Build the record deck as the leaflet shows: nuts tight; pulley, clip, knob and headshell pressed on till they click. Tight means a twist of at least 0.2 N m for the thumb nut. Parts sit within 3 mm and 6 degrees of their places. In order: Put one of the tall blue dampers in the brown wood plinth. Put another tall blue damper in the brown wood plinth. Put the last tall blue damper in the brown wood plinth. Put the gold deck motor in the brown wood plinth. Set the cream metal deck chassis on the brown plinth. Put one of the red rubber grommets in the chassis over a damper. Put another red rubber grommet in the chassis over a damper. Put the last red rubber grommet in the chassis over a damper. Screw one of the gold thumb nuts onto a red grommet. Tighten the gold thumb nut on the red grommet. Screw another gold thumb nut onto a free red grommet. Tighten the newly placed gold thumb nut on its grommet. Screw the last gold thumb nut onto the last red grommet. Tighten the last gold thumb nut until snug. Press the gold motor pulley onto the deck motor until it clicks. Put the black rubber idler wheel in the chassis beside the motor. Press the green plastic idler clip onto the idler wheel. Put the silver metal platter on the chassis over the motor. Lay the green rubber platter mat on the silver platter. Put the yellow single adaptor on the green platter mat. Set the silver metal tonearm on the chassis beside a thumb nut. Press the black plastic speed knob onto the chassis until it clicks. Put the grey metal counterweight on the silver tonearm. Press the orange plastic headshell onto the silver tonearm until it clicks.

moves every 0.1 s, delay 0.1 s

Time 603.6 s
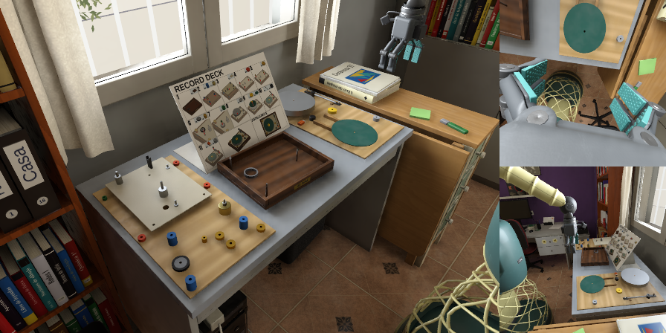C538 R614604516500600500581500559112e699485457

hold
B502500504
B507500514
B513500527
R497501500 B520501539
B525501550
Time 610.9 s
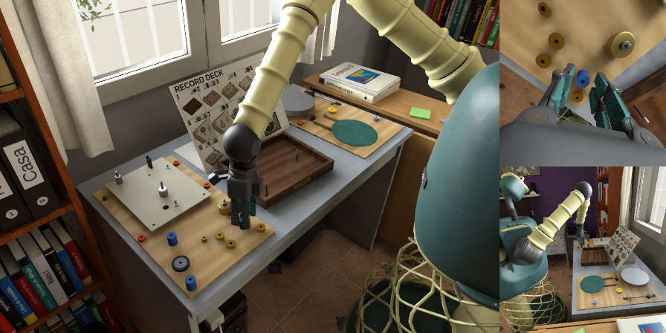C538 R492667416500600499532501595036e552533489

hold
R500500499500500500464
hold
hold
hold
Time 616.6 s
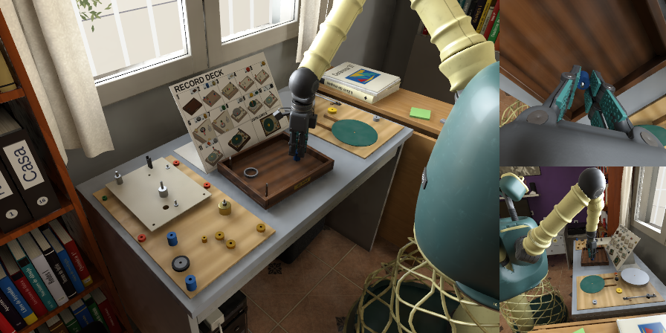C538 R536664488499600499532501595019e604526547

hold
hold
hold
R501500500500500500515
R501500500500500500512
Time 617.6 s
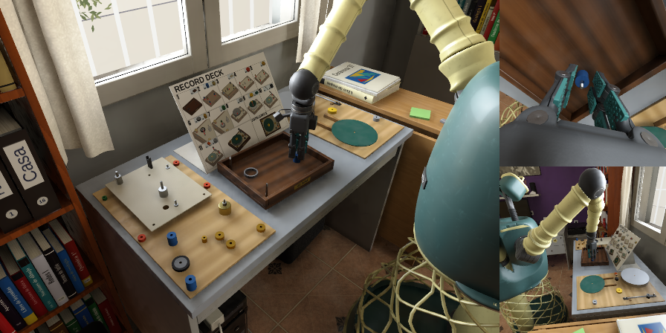C538 R536664488500600499532501595031e604526547

R487473487e502493494
R477479478501500500505e486493485
R469492469
R463501464
R461503463e457505472
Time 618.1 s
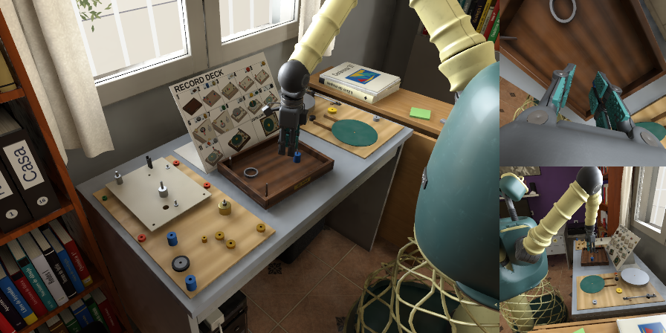C538 R525655477499600500532500595036e599522540

R461502463499500500500e459508474
R460502464e461508472
R460503464e462509471
R460503463e464511470
R460503463e466512470
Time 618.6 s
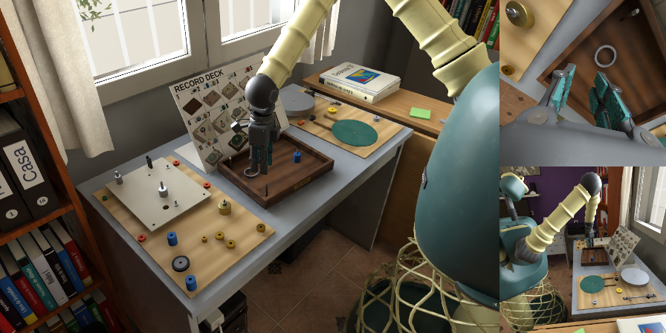C538 R503656457501600499532500595036e576526523

R460502463e467514469
R460501463e469514469
R461502463500500501500e470516468
R462502463e471517467
R462503463e472518467
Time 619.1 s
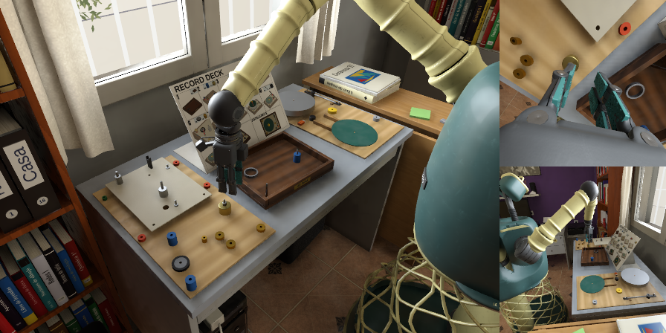C538 R481657436501600500532500595036e558534506

R462503463e473519466
R463504464e475521465
R462503464e476523465
R461503464500500501500e477525464
R463504466e479525464
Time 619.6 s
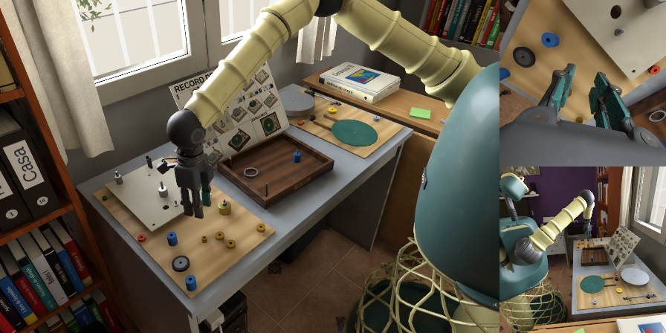C538 R460658415501600499532500595036e543545486

R466505468e481526465
R474507476e486521473
R486512488e491515485
R495511498e495509496
R498506501
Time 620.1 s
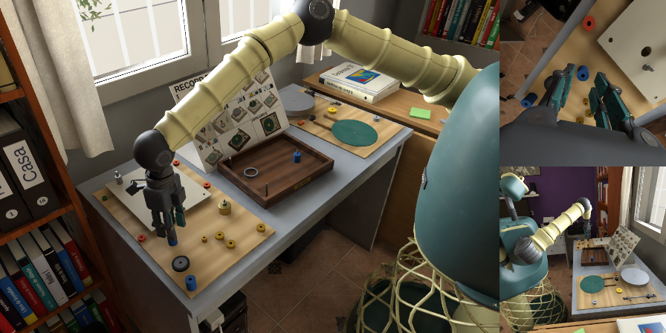C538 R447663403501600500532500595036e534558471

hold
hold
hold
hold
hold
R500506500
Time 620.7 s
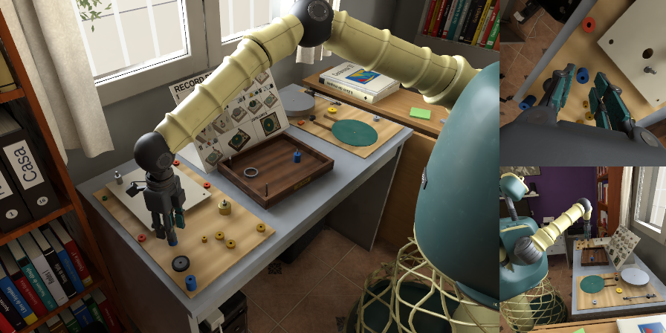C538 R446664403500600500532501595036e534559471

R499511501
R499511501
R499507500
R500503500
hold
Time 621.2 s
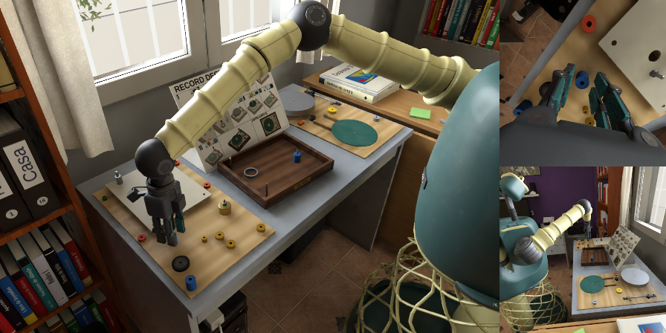C538 R446668403500600499532501595036e533561470

R500500501500500500464
R500499500
hold
hold
hold
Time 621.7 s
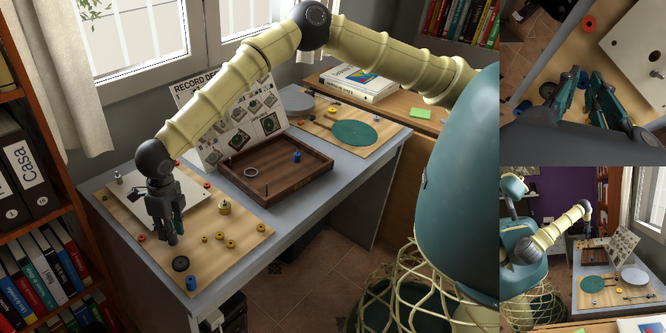C538 R446668403500600499532501595020e533561470

R500494500
R501488500
R500482500
R500480499
R500484499e502495501
